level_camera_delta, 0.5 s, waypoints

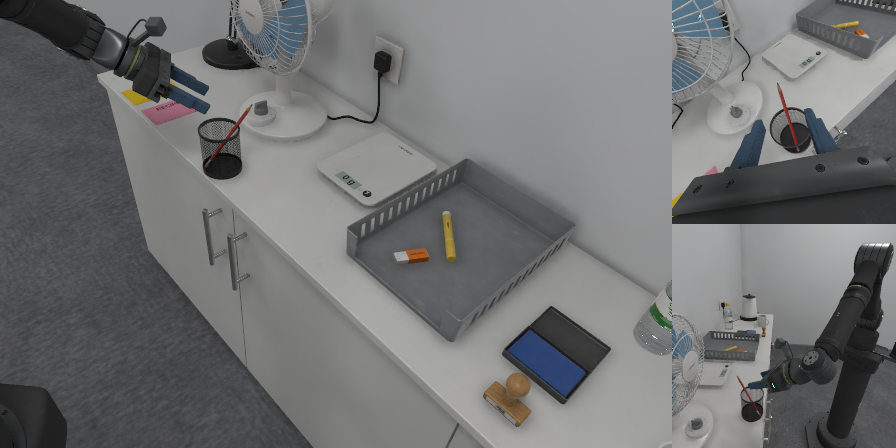R -216 510 865, 80 57 17, 21 0 -98, 57. Camera 679, 5 69 73, 100 -7 0

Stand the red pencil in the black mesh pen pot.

R470448494500499500518
